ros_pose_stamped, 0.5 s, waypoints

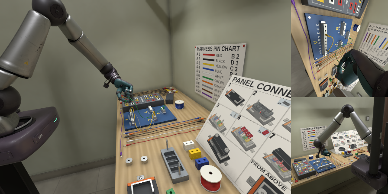R 468 175 141, -7 -84 -54, 88 20 -43, 0, tips 18 37 106, 19 53 108, 6 45 63, -10 43 56, -22 42 51. Base. Camera 482 -495 405, 13 93 -35, 98 -18 -12
pose: {position: {x: 0.4680, y: 0.1755, z: 0.1413}, orientation: {x: 0.466, y: 0.744, z: -0.425, w: 0.220}}
gripper: {position: 0.0000}
thumb: {thumb_x: 0.0177, thumb_y: 0.0372, thumb_z: 0.1058}
index: {index_x: 0.0189, index_y: 0.0535, index_z: 0.1078}
middle: {middle_x: 0.0063, middle_y: 0.0447, middle_z: 0.0632}
ring: {ring_x: -0.0098, ring_y: 0.0427, ring_z: 0.0560}
little: {little_x: -0.0222, little_y: 0.0417, little_z: 0.0508}
base: {forward: 0.0000, left: 0.0000, turn_left: 0.000}

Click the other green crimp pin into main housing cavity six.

pose: {position: {x: 0.4635, y: 0.1960, z: 0.1063}, orientation: {x: 0.604, y: 0.644, z: -0.347, w: 0.318}}
thumb: {thumb_x: 0.0189, thumb_y: 0.0448, thumb_z: 0.1018}
index: {index_x: 0.0210, index_y: 0.0464, index_z: 0.1035}
middle: {middle_x: 0.0063, middle_y: 0.0441, middle_z: 0.0637}
ring: {ring_x: -0.0098, ring_y: 0.0421, ring_z: 0.0566}
little: {little_x: -0.0219, little_y: 0.0417, little_z: 0.0507}
